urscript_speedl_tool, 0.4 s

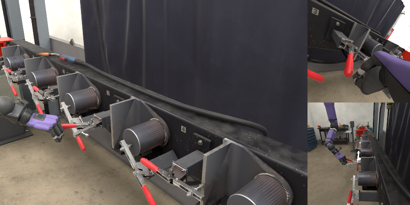R -377 576 1055, 33 92 23, 94 -32 -9, 0, tips 14 48 120, 22 53 121, 4 50 122, -13 52 120, -28 53 107. Base. Camera 1436, 0 38 93, 100 0 0

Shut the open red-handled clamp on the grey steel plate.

speedl(in_tool([0.036, -0.014, 0.005, 0.01, 0.03, -0.06]), a=5)
rq_move(255)
set_thumb([-0.008, -0.056, 0.033])
set_index([0.003, 0.032, 0.013])
set_middle([-0.001, 0.019, 0.008])
set_ring([0.000, 0.000, 0.000])
set_little([0.000, 0.000, 0.000])
set_base([0.000, 0.000, 0.000])
